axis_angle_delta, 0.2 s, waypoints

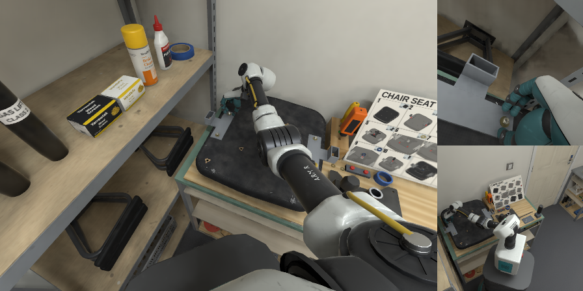R 665 -302 117, 1 6 -100, 79 61 5, 24, tips 15 28 124, 24 66 125, 6 67 125, -10 42 63, -22 41 57. Base. Head -20 50. Camera 74 -30 677, 59 -22 -78, -34 -94 0

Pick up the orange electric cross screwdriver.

position: 0.0 0.0 0.0; gripper: 2.3; thumb: 0.0 0.0 0.0; index: 0.0 0.0 0.0; middle: 0.0 -0.1 0.0; ring: 0.0 0.0 0.2; little: 0.0 0.0 0.1
